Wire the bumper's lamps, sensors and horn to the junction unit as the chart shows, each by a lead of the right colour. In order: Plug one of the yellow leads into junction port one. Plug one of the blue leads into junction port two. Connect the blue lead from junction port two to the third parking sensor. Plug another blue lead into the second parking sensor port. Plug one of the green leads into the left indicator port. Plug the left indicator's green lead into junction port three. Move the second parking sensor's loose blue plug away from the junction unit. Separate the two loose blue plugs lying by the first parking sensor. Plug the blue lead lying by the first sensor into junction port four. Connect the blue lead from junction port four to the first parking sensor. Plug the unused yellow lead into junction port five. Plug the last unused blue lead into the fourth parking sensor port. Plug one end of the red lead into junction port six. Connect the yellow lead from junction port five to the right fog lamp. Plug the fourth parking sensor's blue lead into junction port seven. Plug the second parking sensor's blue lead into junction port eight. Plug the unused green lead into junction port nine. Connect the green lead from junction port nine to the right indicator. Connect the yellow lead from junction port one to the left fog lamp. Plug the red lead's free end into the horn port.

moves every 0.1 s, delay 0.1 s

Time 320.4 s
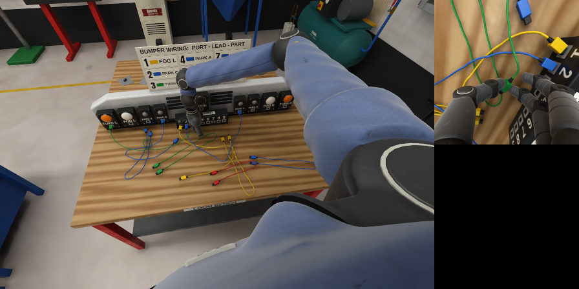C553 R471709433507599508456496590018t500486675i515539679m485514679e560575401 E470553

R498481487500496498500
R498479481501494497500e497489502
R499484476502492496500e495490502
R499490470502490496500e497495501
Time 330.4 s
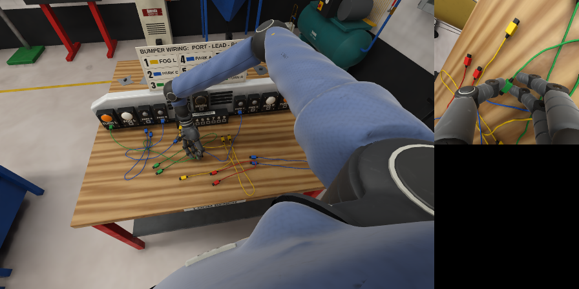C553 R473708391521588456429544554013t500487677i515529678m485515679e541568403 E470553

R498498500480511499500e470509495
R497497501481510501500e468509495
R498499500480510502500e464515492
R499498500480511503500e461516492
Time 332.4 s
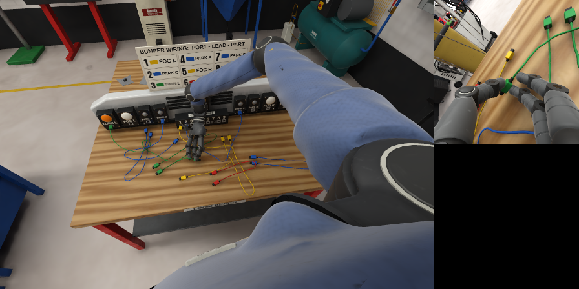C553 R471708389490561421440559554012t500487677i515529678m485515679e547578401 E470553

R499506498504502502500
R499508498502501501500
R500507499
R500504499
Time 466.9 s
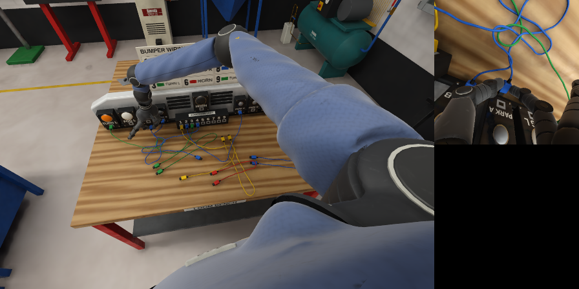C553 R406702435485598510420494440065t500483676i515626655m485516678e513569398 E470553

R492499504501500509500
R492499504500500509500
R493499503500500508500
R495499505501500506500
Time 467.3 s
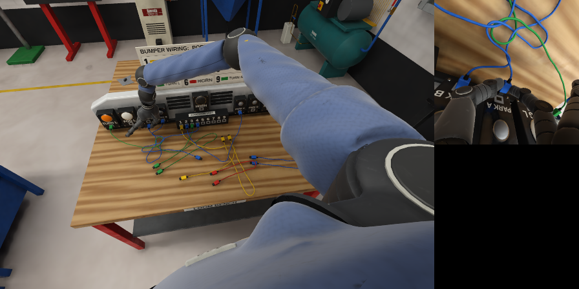C553 R402702437474596510422485440065t500483676i515626655m485516678e520572399 E470553

R496498507
hold
R498498500500500501500
hold
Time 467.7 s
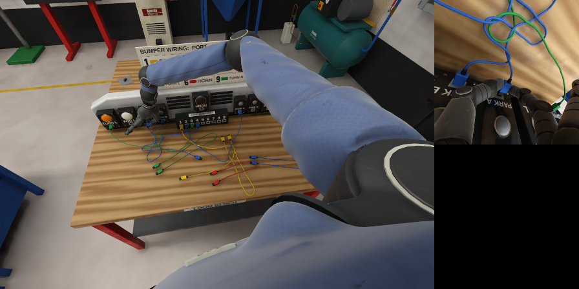C553 R401702439470595511422482440065t500483676i515626655m485516678e522574399 E470553

hold
hold
hold
hold
hold
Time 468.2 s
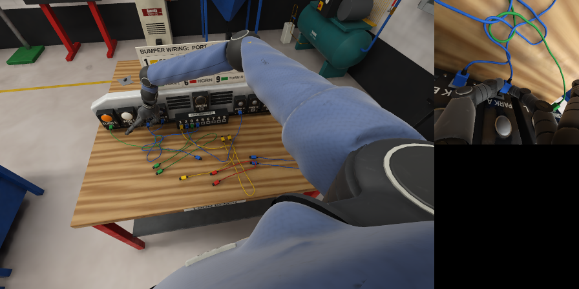C553 R401702439470595511422482440065t500483676i515626655m485516678e522574400 E470553

R500499499502501500500
R499499499503502500500
R499499501
R499499503501501500500
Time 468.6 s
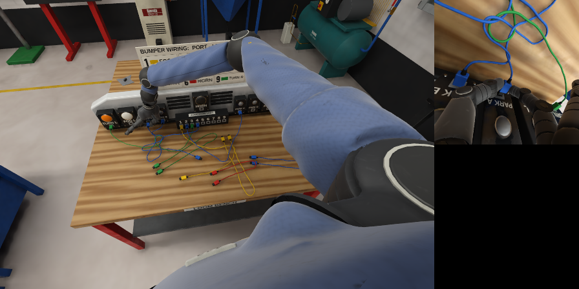C553 R401703439470594513421483441065t500483676i515626655m485516678e523574400 E470553

R499499502504501501500
R499499499507502502500
R500499499509502502500
R500499500509502501500e502501500
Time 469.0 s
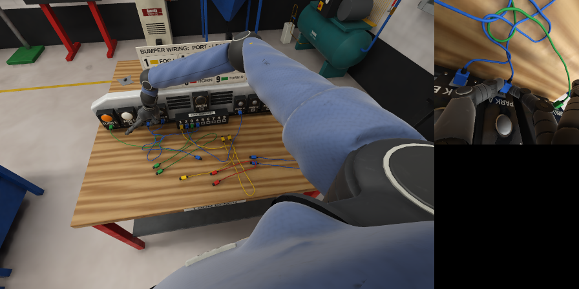C553 R401703440468593520420486441065t500484676i515626655m485516678e524575400 E470553

R499499502506501501500
R499498505
hold
R499498503t500500501m500497499
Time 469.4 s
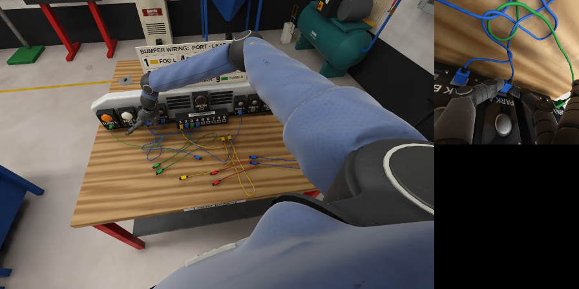C553 R400703442468591526420489441064t500484676i515626655m485516678e525574400 E470553

Rt500500503m500496499
Rm500494498
Rt500502502m500491498
Rt500503500m500489497
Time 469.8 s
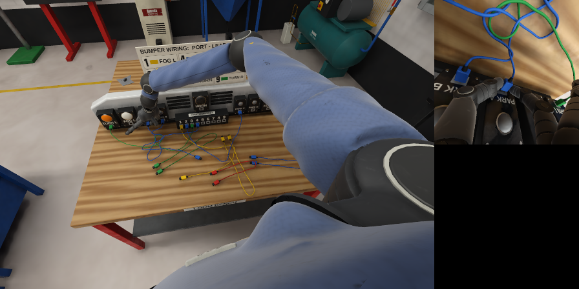C553 R400703442468591527420489441067t500482679i515626655m485517679e524574400 E470553

Rt500505497m500487496
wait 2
Rt500503498m500499499
Rt500505497m500498498
Rt500507495
Rt500508495m500495497
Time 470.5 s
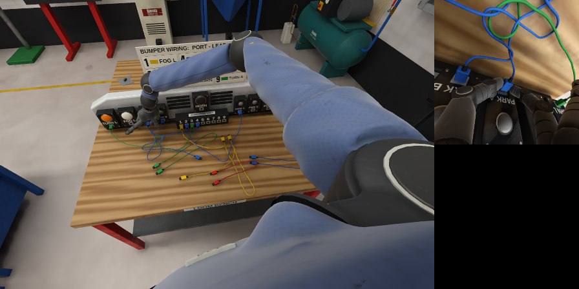C553 R400703442468591527420489441067t500482677i515626655m485517678e525574400 E470553

Rt500509496m500492497
Rm500489497
hold
hold
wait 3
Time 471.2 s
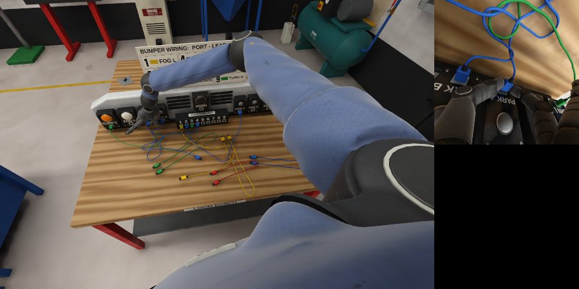C553 R400703442468591527420489441065t500484676i515626655m485517678e525574400 E470553

hold
R499498500
R499498501
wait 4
Rt500500502m500496499
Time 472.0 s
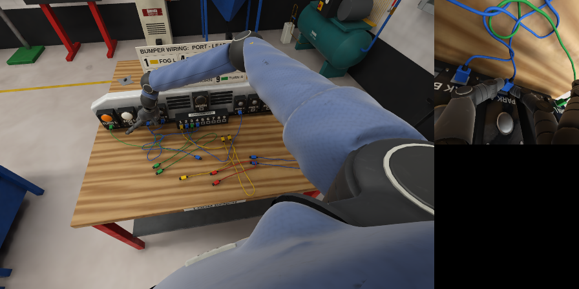C553 R400703443468591527420489441065t500484675i515626655m485517678e524574400 E470553

Rt500500503m500493499
Rt500500503m500491498
Rm500489497
Rt500503499m500487495
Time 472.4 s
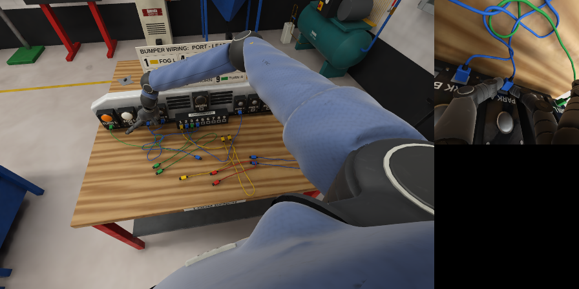C553 R400703443468591527420489441067t500482679i515626655m485516679e524574400 E470553

Rt500506497m500487495
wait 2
R500499500t500503498m500499499
Rt500504496m500498498
Rt500495498m500501498
Rt500490498
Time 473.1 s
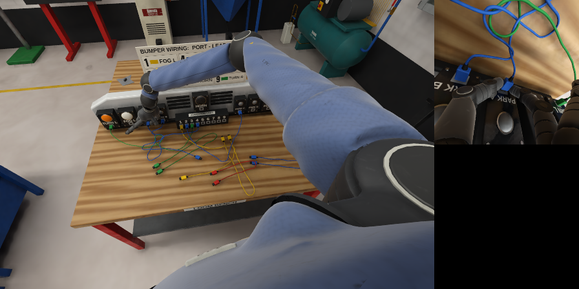C553 R400703443468591527420489441067t500482677i515626655m485517679e524574400 E470553

Rt500488499m500501500
Rt500484501m500501501
Rt500481503m500501502
Rt500482504
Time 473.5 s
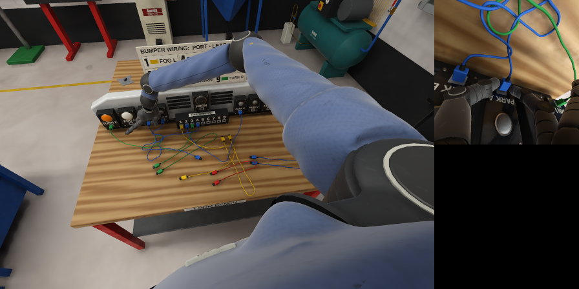C553 R400703442468591527420489441076t500473675i515626655m485518678e524575400 E470553

Rt500489504
Rt500495505
Rt500500504
Rt500501504
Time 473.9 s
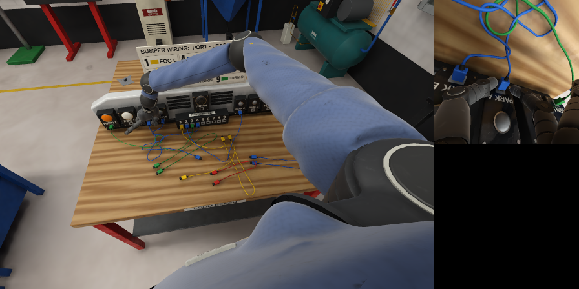C553 R400702442467591527420488441079t500471677i515626655m485518679e525574400 E470553

Rt500500502
Rt500497501
Rt500493499
Rt500492497
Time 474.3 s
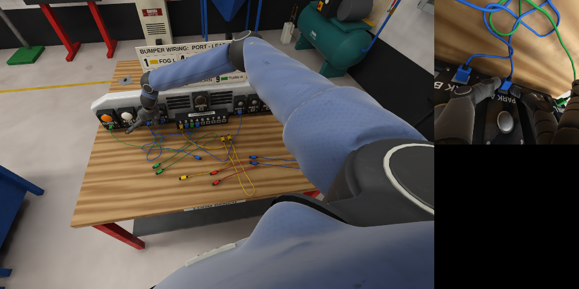C553 R400702443468591527420489441073t500477679i515626655m485518679e524574400 E470553

R500497496t500492497
R502493492t500491497
R503493488500499499500t500492499
R503496486500498497500t500496501
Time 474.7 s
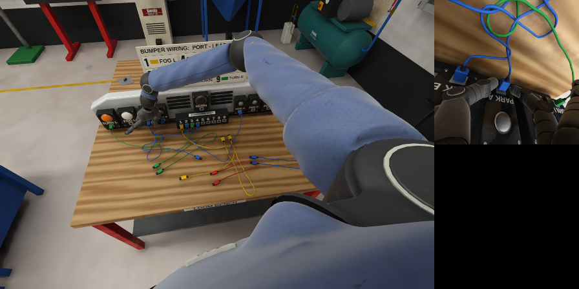C553 R400702441468591527420489441079t500470675i515626655m485518679e525574400 E470553

R501499488499496494500t500502502
R500500493499495492500t500506502m500500499
R499501496499495491500t500507501
R498501496499495490500t500505500
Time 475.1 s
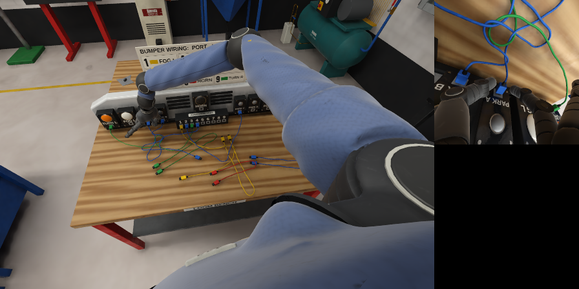C553 R401702437473593525422494437081t500469677i515626655m485518679e521572400 E470553

R499501497500494490500m500501500
R499500496500494491500e470494493
R500500496501495491500
R499499497501495491500t500501500
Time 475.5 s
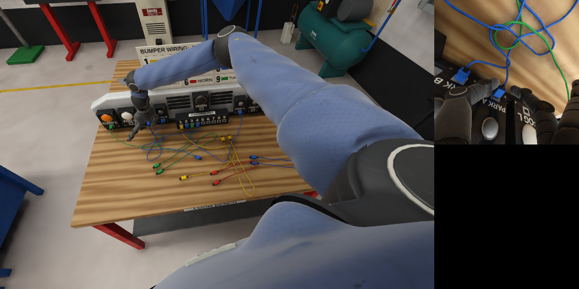C553 R401703436483596522428503431076t500473677i515626655m485518678e511569398 E470553

R499501496501495491500
R499501497501496491500
R499501497501497494500
hold
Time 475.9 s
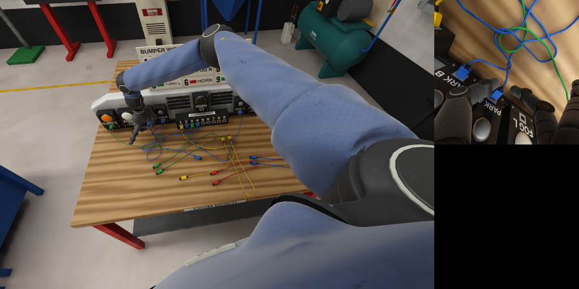C553 R401704436494597523434513426076t500474677i515626655m485518678e501568395 E470553

hold
hold
R502498499
R503498498500500499500
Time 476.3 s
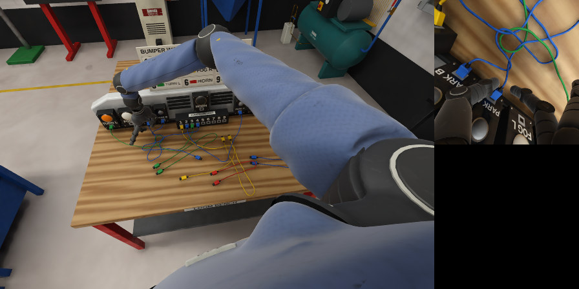C553 R401704436495597523435515425076t500474677i515626655m485518678e499568394 E470553

hold
hold
R500498499
hold
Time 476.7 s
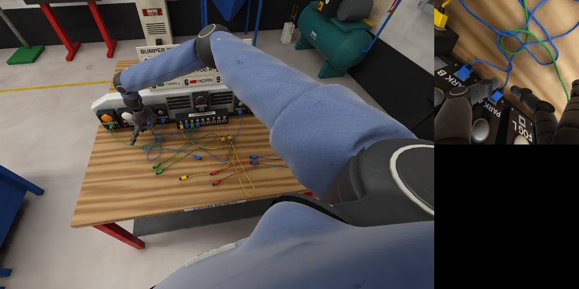C553 R402704436496597523435515425076t500474677i515626655m485518678e500568394 E470553

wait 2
Rt500512500m500492500
hold
Rt500512499
hold
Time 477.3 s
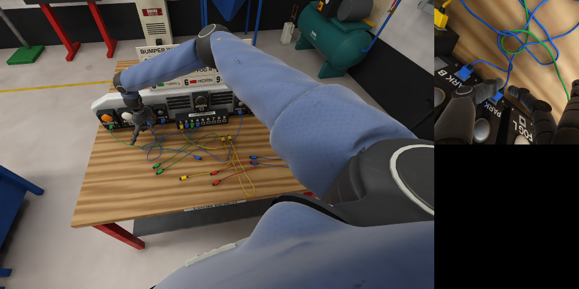C553 R402704436496597523435515425063t500484677i515626655m485512678e500568394 E470553

Rt500503500
hold
hold
hold
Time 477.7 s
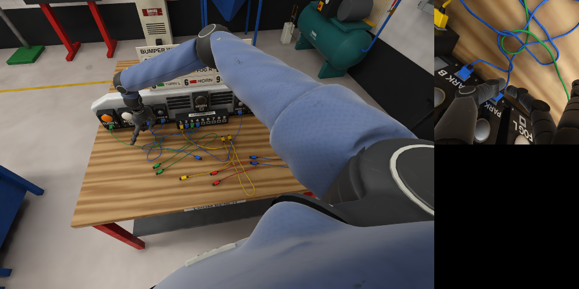C553 R402704436496597523435515425058t500487677i515626655m485510678e500568394 E470553

hold
R499498500
R498498501
R497498502
R497497503
